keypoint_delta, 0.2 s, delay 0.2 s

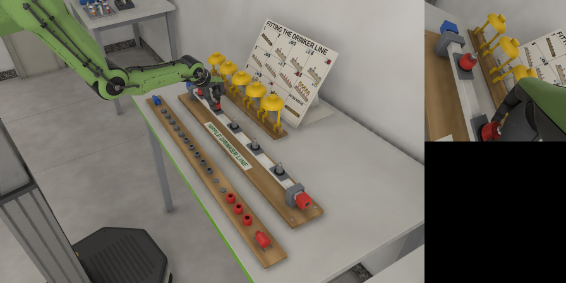R -31 686 1059, 21 97 -10, 41 0 91, 11, tips 13 28 124, 16 65 125, 7 43 68, -10 41 60. Base. Camera 786, -4 63 77, 100 7 0

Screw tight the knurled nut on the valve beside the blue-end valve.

R519496493466506525464506500t504515496i501488496m500500496r500501497 B500500500
